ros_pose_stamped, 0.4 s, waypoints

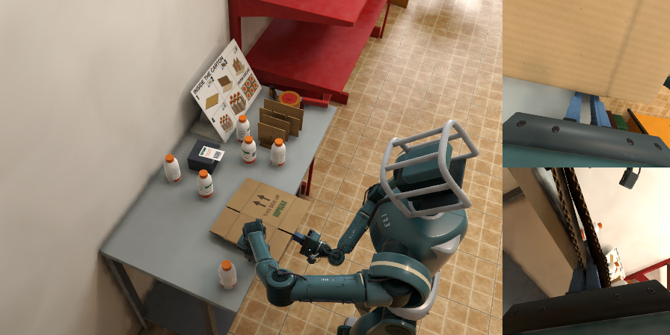R 438 -44 870, 99 -12 10, -12 -18 98, 3. L 515 126 886, 0 0 -100, -100 6 0, 17. Base. Camera 194 862 2432, 25 -57 -78, -92 -39 -1
right_pose: {position: {x: 0.4378, y: -0.0442, z: 0.8704}, orientation: {x: 0.542, y: 0.397, z: 0.543, w: 0.504}}
right_gripper: {position: 0.0028}
left_pose: {position: {x: 0.5148, y: 0.1263, z: 0.8858}, orientation: {x: -0.684, y: 0.729, z: -0.001, w: 0.001}}
left_gripper: {position: 0.0165}
base: {forward: 0.0000, left: 0.0000, turn_left: 0.000}

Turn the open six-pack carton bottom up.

right_pose: {position: {x: 0.4379, y: -0.0451, z: 0.8712}, orientation: {x: 0.553, y: 0.381, z: 0.555, w: 0.492}}
right_gripper: {position: 0.0000}
left_pose: {position: {x: 0.5228, y: 0.1190, z: 0.9019}, orientation: {x: -0.687, y: 0.727, z: -0.001, w: 0.001}}
base: {forward: 0.0002, left: 0.0000, turn_left: 0.000}
